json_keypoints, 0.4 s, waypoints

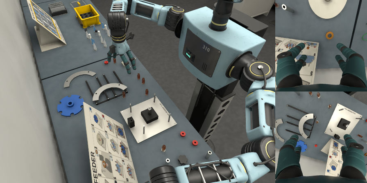R 399 -201 1151, 0 0 -100, -34 94 0, 112, tips 19 -66 131, 19 66 131, -19 66 131, -19 -66 131. L 550 361 1035, -1 0 -100, 11 99 0, 80, tips 19 47 131, 19 -49 131, -19 -49 131, -19 49 131. Base. Camera 666 448 1753, -31 -57 -76, -87 49 -2
{"right": {"points": [398.7, -201.4, 1271.5, 421.6, -263.3, 1151.5, 376.9, -139.4, 1151.4], "thumb": [18.6, -65.9, 131.2], "index": [18.6, 65.7, 131.2], "middle": [-18.6, 65.7, 131.2], "ring": [-18.6, -65.7, 131.2]}, "left": {"points": [551.4, 361.4, 1155.3, 555.6, 410.9, 1035.1, 545.0, 311.4, 1035.4], "thumb": [18.6, 47.3, 131.4], "index": [18.6, -49.0, 131.4], "middle": [-18.6, -49.0, 131.4], "ring": [-18.6, 49.0, 131.4]}, "base": [0.0, 0.0, 0.000]}

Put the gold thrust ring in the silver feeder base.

{"right": {"points": [398.7, -201.1, 1271.5, 421.6, -262.9, 1151.5, 377.0, -139.0, 1151.4]}, "left": {"points": [549.2, 412.3, 1059.2, 549.1, 450.5, 939.3, 548.9, 374.8, 939.1], "thumb": [18.6, 36.3, 131.4], "index": [18.6, -35.3, 131.4], "middle": [-18.6, -35.3, 131.4], "ring": [-18.6, 35.3, 131.4]}, "base": [-0.1, -0.1, 0.000]}
